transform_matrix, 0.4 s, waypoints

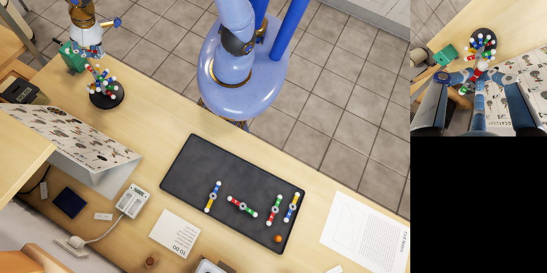R 225 -439 272, -2 -22 -98, 97 23 -7, 8, tips 0 -18 146, 8 6 143, -6 6 143. Base. Camera 677 28 961, -38 -5 -92, -28 96 6
matrix: -0.238 0.971 -0.017 0.225 0.949 0.229 -0.218 -0.439 -0.208 -0.068 -0.976 0.272; gripper: 0.008; thumb: 0.000 -0.018 0.146; index: 0.008 0.006 0.143; middle: -0.006 0.006 0.143
base: 0.000 0.000 0.000

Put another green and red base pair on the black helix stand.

matrix: -0.238 0.971 -0.017 0.225 0.949 0.229 -0.219 -0.441 -0.209 -0.068 -0.976 0.266; gripper: 0.000; thumb: 0.000 0.005 0.132; index: 0.005 -0.008 0.138; middle: -0.003 -0.011 0.135
